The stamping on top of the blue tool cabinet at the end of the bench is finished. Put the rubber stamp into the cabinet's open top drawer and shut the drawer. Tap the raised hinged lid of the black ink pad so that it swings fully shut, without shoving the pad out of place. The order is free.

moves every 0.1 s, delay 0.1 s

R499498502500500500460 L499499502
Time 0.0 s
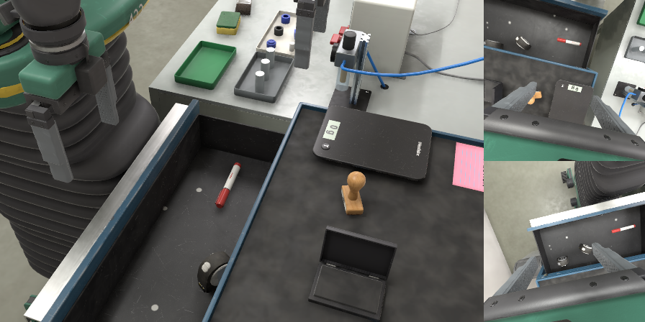C543 R449624390500600500532500595110e407506436 L531623454500600500532500595110e474527501

R505500502500500500460
R514503502499500499460
R527506502499500498460 L500498501
R539509502498500497460
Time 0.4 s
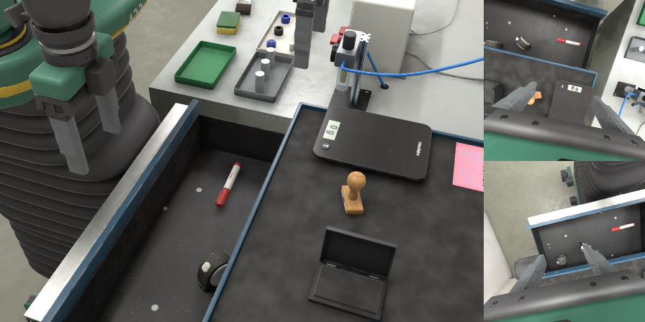C543 R453625391501600500533500595069e410507435 L531623455500600500532500595110e474527501

R547512503498500496460
R551513504498500496460
R553513504498500496467
R552512503498500495500
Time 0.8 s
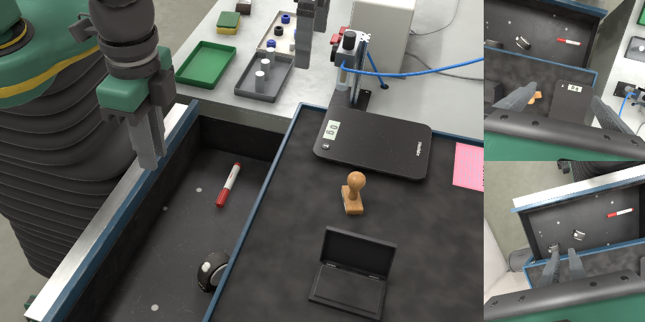C543 R474631391505600497533501595011e423510431 L531623454500600500532500595110e474527501

R552512502498500495500
R552512502498500495500
R552512503498500495500
R552511503498500495500
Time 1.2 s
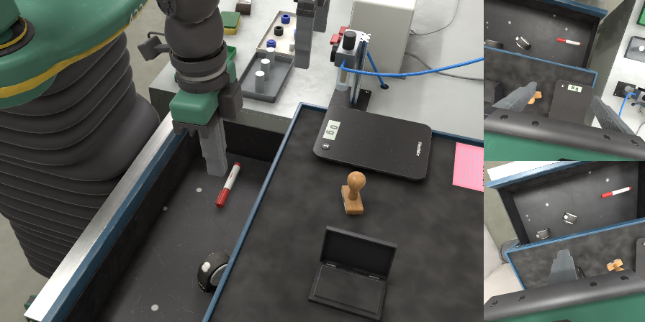C543 R496637392510599495533501594000e438516429 L531623454500600500532500595110e474527501

R552511503497500495500
R552512503497500495500
R551513502498500496500
R551513502498500496500
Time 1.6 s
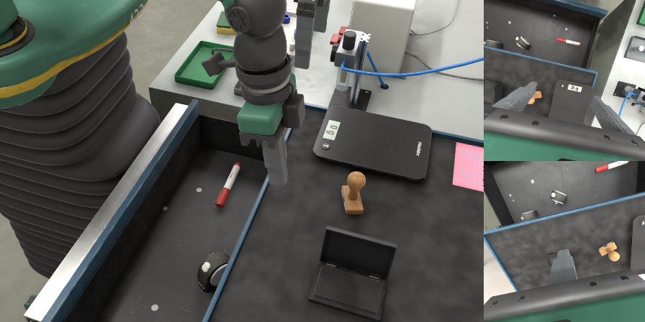C543 R518643393515598492533503594000e452526428 L531623454500600500532500595110e474527501

R550515502498500495500
R549518502498500495500
R545520502
R541521502499500497500
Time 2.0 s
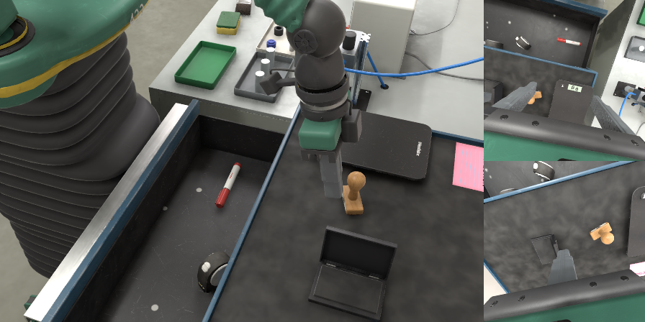C543 R540650394520598490533503594000e464539428 L531623454500600500532500595110e474526501

R533519502
R524515501499500498500
R513508501
hold
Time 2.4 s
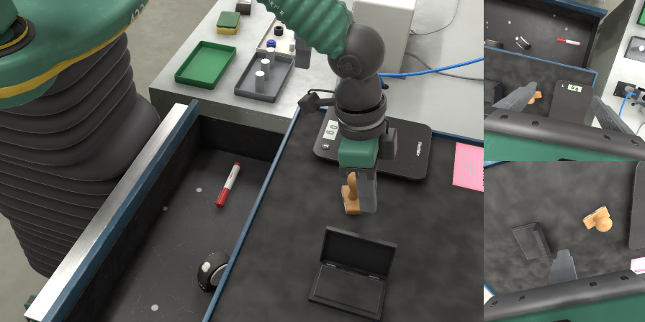C543 R553659394521597489533503594000e473555427 L531623454500600500532500595110e474526501

hold
hold
hold
hold
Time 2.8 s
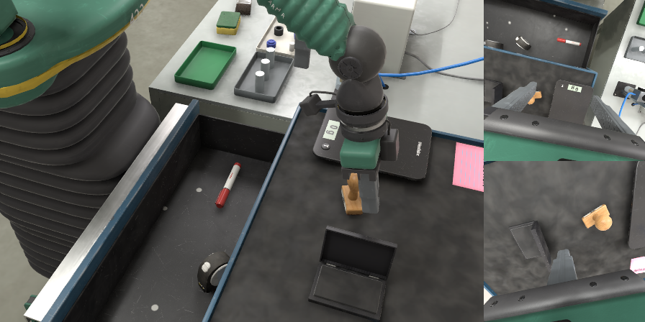C543 R553659394522597489533503594000e473556427 L531623455500600500532500595110e474526501

R499497501
hold
hold
hold
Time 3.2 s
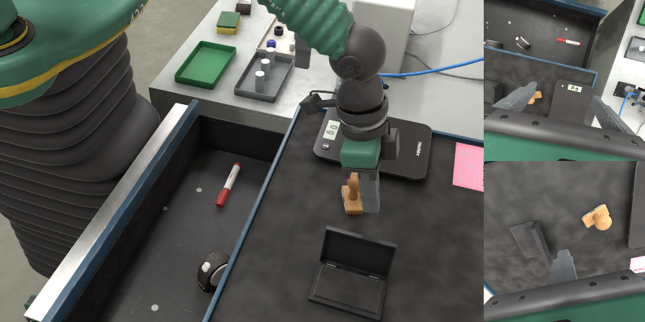C543 R553658394522597489533503594000e473556427 L531623454500600500532500595110e474526501

R496507493
R493516484
R490518474
R487514467
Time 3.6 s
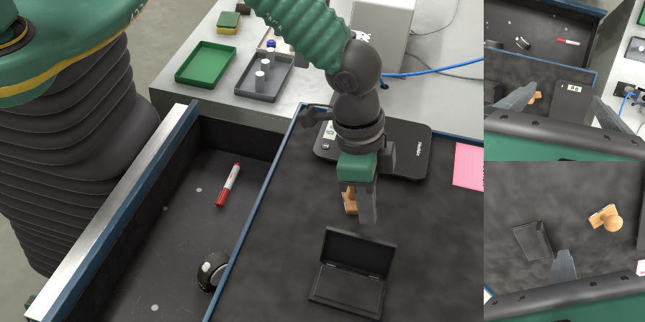C543 R551663390522597489533503594000e473558425 L531623455500600500532500595110e474526501

R486511464
R485512466
R487516472
R490520478
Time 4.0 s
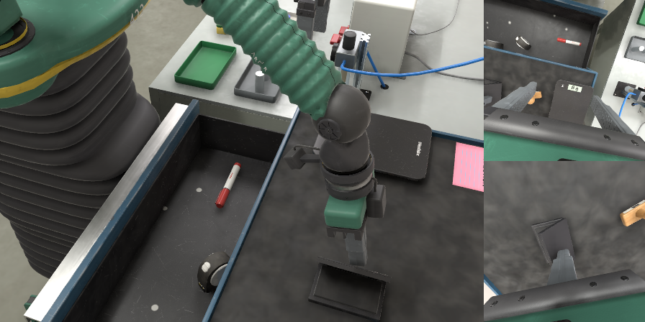C543 R546669375522597489533503594000e472562416 L531623454500600500532500595110e474526501

R494520487
R497517494
R498509499
R499500501
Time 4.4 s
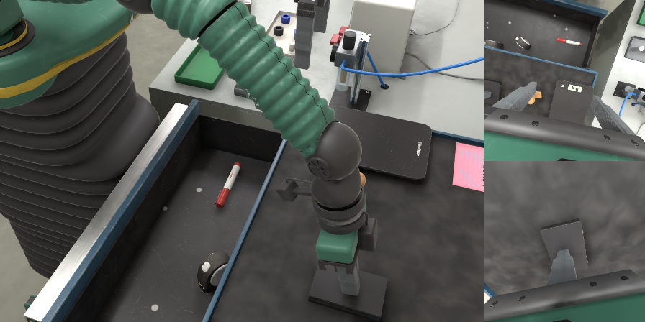C543 R544678369522597489533503594000e472569411 L531623454500600500532500595110e474526501

R498493502 L499499502
R499484502
R500476503
R500474504
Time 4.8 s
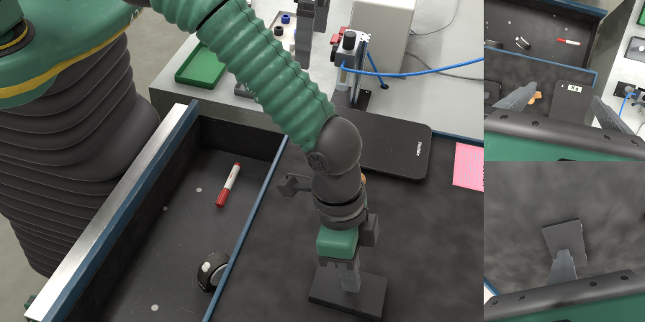C543 R544674369522597489533503594000e471567411 L531623454500600500532500595110e474526501

R499482503
hold
hold
hold
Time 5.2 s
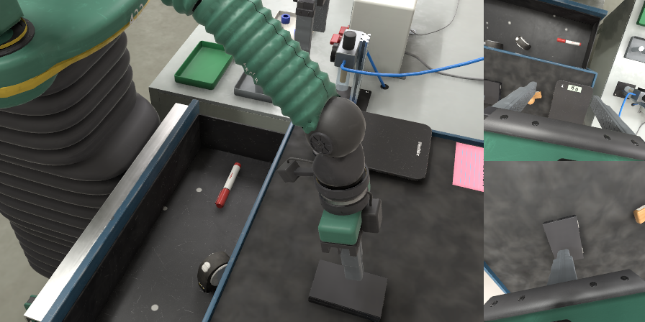C543 R544668370522597489533503594000e471563412 L531623455500600500532500595110e474526501

hold
hold
R499498503
hold
R499498502
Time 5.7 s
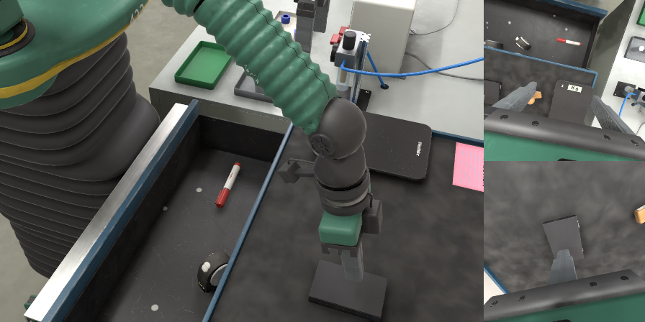C543 R544669370522597489533503594000e471563412 L531623454500600500532500595110e474526501

hold
hold
L502503496499503498465
L506508490497506496500
L510513482496509494500
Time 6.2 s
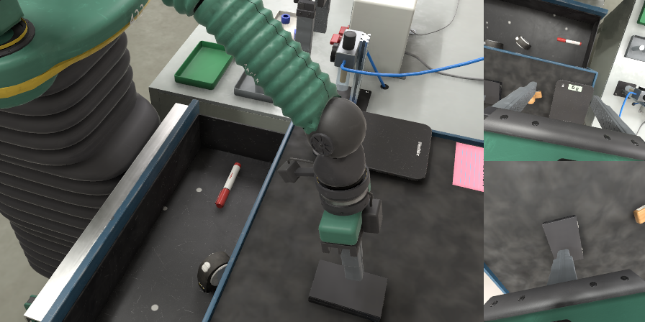C543 R544669370522597489533503594000e471563412 L531624454501600499534500594109e474527500

R499498501 L512516477495511492500
L514519473494512491500
L515521471494513491500
L516523470494513490500
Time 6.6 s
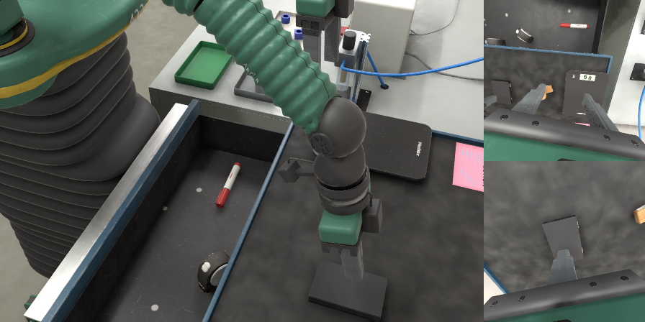C543 R544669370522597489533503594000e471563412 L537631444510599492548502588075e476531497

L516525470493513491500
L516528471494511492500
L516530472495509492500
L514531474496508494500
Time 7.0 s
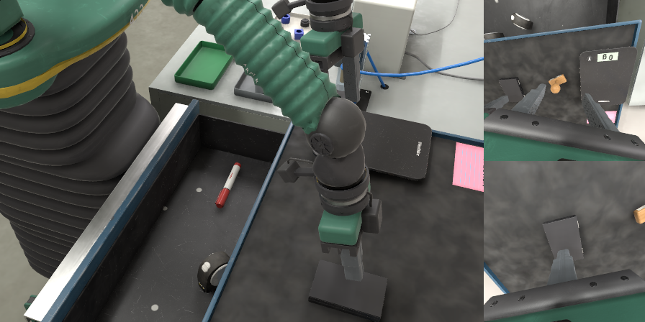C543 R544669370522597489533503594000e471563412 L544643431519596482563502577075e481539492

L513530478496506496500
L510524485497503497500
L507517491
L503508496
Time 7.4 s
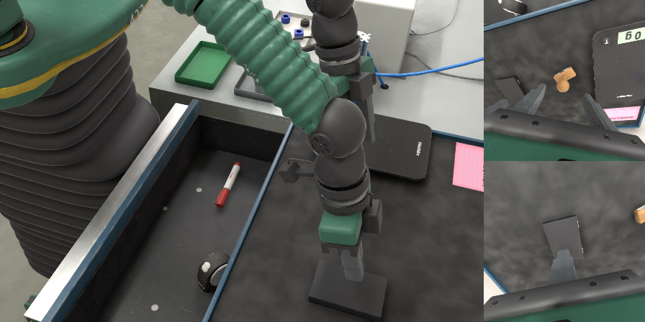C543 R544669370522597489533503594000e471563412 L550656421523594476570501572075e486552487

L500501500499500499500
hold
hold
hold
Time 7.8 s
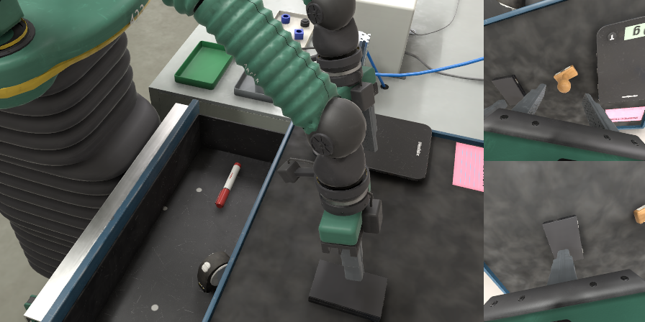C543 R544669370522597489533503594000e471563412 L551658420524594476570500571075e486554486

hold
L499498502
L499497502
hold
hold
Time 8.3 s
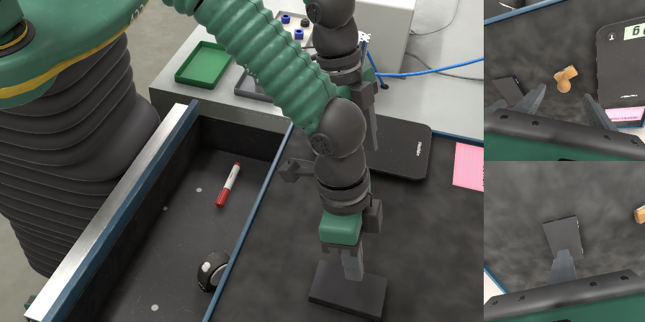C543 R544669370522597489533503594000e471563412 L551658420524594475570500572075e486554486

L499498502
hold
L499502501
L500509500
L502517498
L504524496
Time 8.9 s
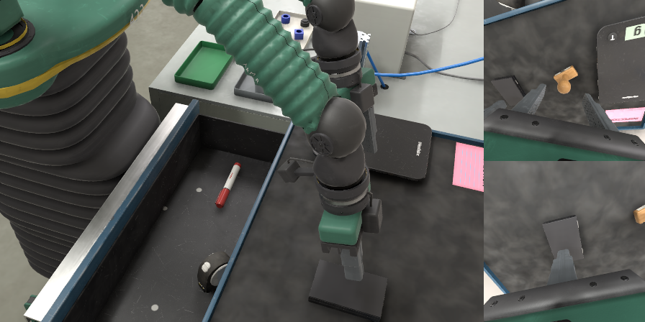C543 R544669370522597489533503594000e471563412 L551660420524594475570501572075e487555485

L504526495
L503523496
L502517497
L502511498
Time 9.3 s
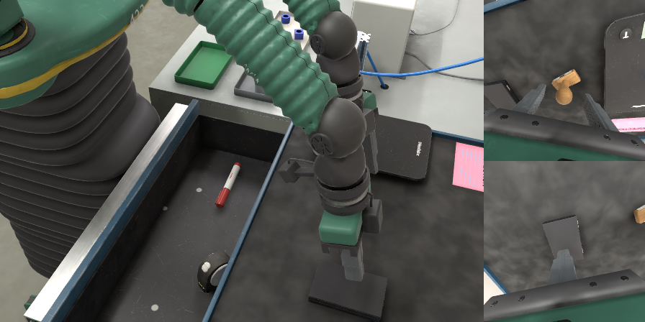C543 R544669370522597489533503594000e471563412 L553670418524594476570501572075e489566483

L501506500
hold
L499499501
hold
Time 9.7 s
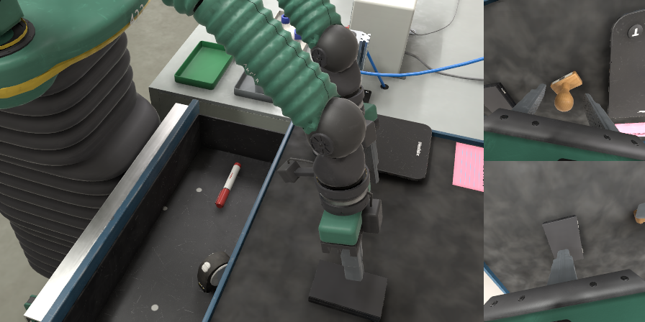C543 R544669370522597489533503594000e471563412 L554674417524594476570500572075e489570482

hold
L499498502500500500460
L499498502500500500460
L499498502500500500460
L499498502500500500460
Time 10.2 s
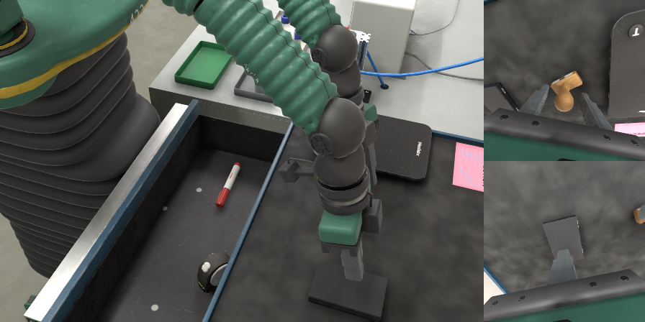C543 R544669370522597489533503594000e471563412 L554674417524594476570500572055e489570482

L499498501500500500460
hold
L498495502
L498489502
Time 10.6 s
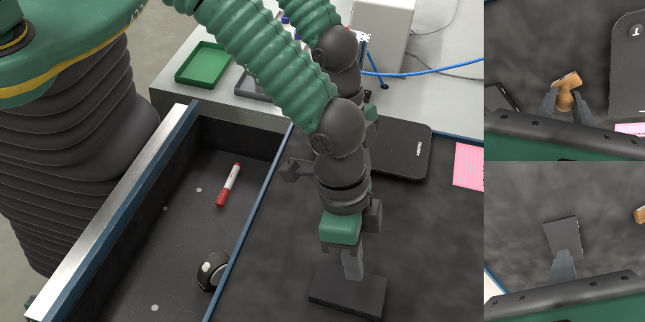C543 R544669370522597489533503594000e471563412 L554674417524594476570500572030e489571482

L496481502
L490473503
L487471504
L487475504
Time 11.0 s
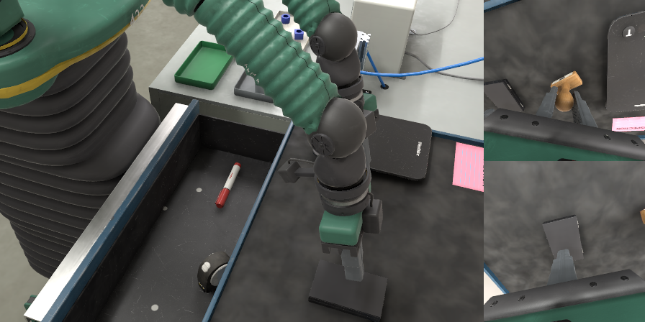C543 R544669370522597489533503594000e471563412 L552668417525594475570500572030e488564483

L490483504
L495491503
hold
hold
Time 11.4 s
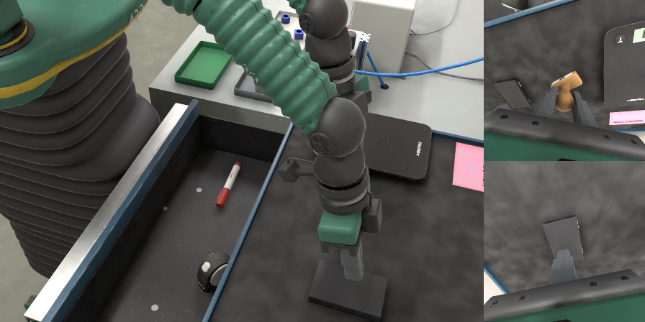C543 R544668370522597489533503594000e471563412 L548660418525594476570500571030e485556484

hold
hold
Le509504508
Le515505513
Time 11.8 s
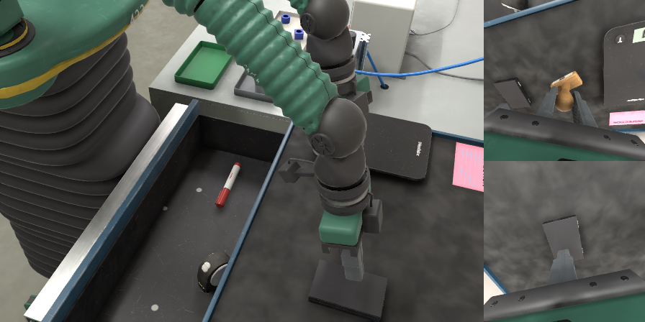C543 R544669370522597489533503594000e471563412 L548661418524594476570500572030e485556484

Le516506515
Le516508514
Le516510515
Le516511515
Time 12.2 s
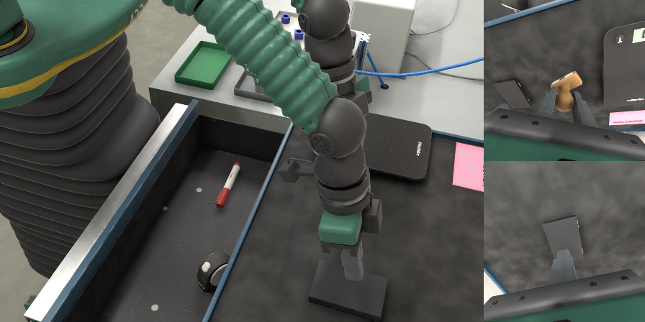C543 R544669370522597489533503594000e471563412 L548661418524594476570500572030e491557490

Le515513515
L498498501e515515515
L493499503e510508512
L484498505e502495507
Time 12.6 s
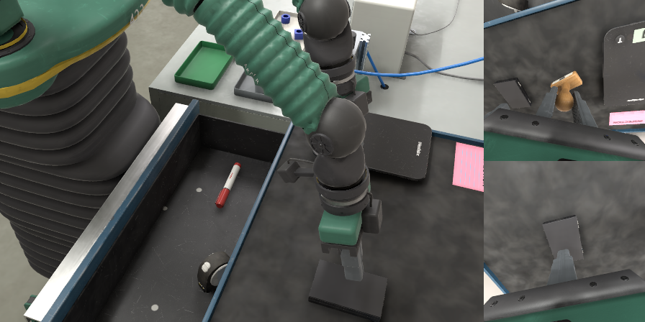C543 R544669370522597489533503594000e471563412 L548661418524594476570500572030e498562496

L470498507
L457498510500501500500
L449498512
L446498514
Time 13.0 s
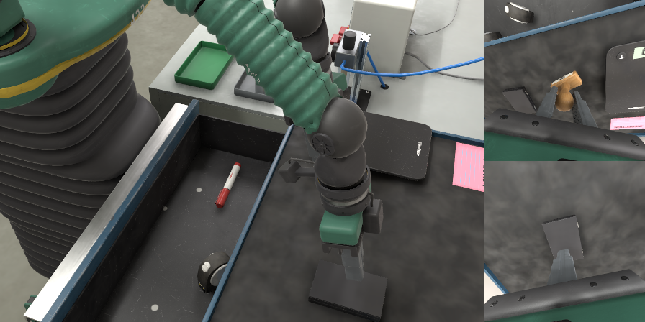C543 R545669370522597489533503594000e471563412 L537661420525594475570500571030e495554498

L445500513e478474493
L446503513e476479490
L449510512e475485484
L453518512e474493479
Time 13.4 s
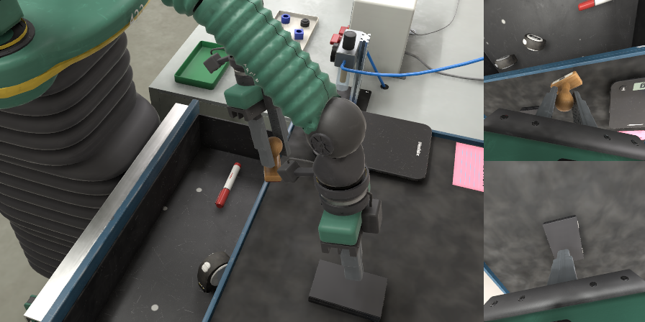C543 R544669370522597489533503594000e471563412 L514661425525594475570501571030e485541495

L462528511e483506477
L472538509e498521479
L482546506e512535482
L491551503e516543484
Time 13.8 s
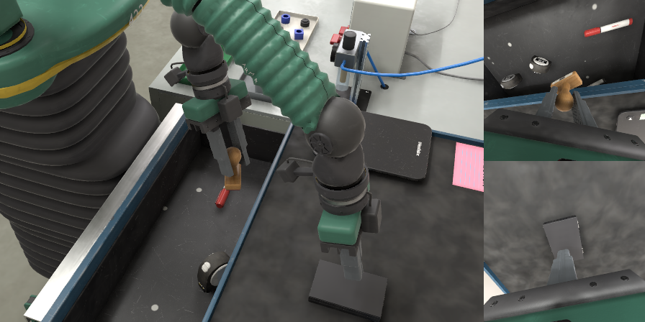C543 R544668370522597489533503594000e471563412 L498673428524594476571500571030e478542486

L497552502
L499553502
L499549502
L499544502
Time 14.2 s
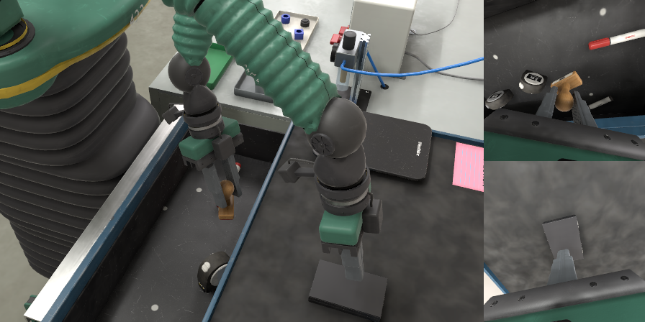C543 R545669370522597489533503594000e471563412 L496696429524594476570500571030e484562480

L500534501
L501525501
L501515501
L500509501
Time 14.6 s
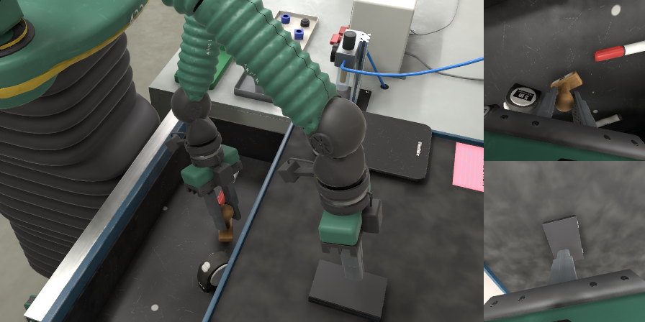C543 R544669370522597489533503594000e471563412 L495712429524594476570500571030e487577478

L500504501
hold
hold
hold
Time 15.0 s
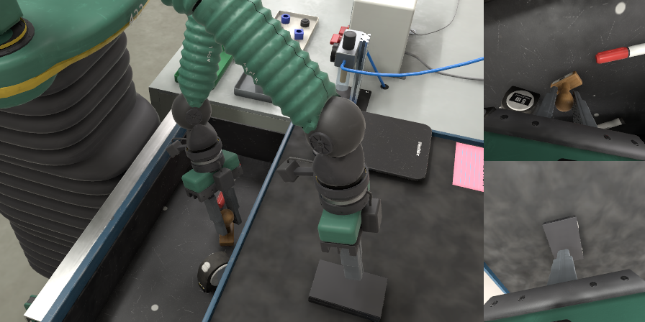C543 R544668370522597489533503594000e471563412 L495715429524594475570500571030e487580478

R490500504501500501500 L500501502500500500532
R479500508503500501500
R466501513505499502500
R455501517506499503500 L499498501
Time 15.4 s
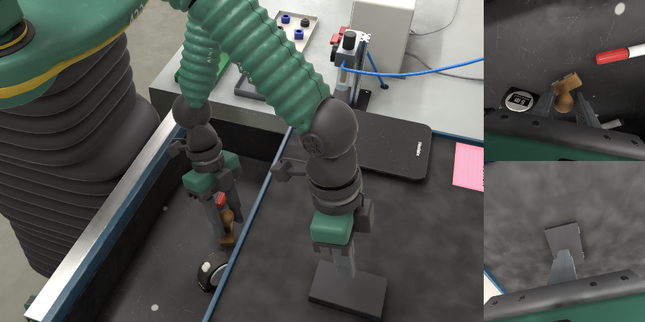C543 R540669371521597491533502594000e469559412 L496715429524594476570500571047e487581478

R448501519507499503500e484473493
R445502520508499503500 L499497501
R445503521509499504500 L499490501
R446503521509500504500 L499480501e497481499
